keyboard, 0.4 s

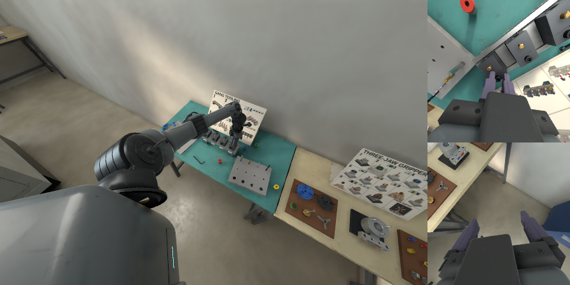R 431 696 -267, 62 79 4, 20 -11 -97, 94. L 148 819 575, 0 100 0, -21 0 98, 18. Base. Head 76 56. Camera 1800, 0 83 56, 100 0 0

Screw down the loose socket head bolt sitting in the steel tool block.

L> r1 q46
